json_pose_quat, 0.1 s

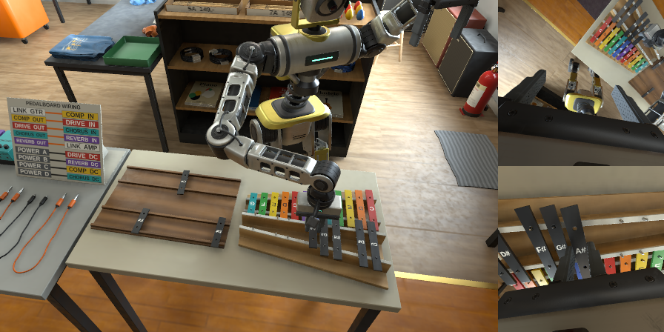R 509 -196 89, 0 0 -100, -46 -89 0, 21. L 385 122 537, 0 0 -100, 0 -100 0, 110. Base. Camera 944 -542 852, -67 24 -70, 34 94 0
{"right": {"position": [0.509, -0.196, 0.089], "rotation": [0.001, -0.972, 0.237, -0.002], "gripper": 0.021}, "left": {"position": [0.385, 0.122, 0.537], "rotation": [0.000, 1.000, 0.001, 0.000], "gripper": 0.110}, "base": [0.000, 0.000, 0.000]}

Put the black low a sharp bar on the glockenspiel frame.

{"right": {"rotation": [0.001, -0.970, 0.241, 0.002], "gripper": 0.000}, "left": {"position": [0.384, 0.122, 0.537]}, "base": [0.000, 0.000, -0.001]}
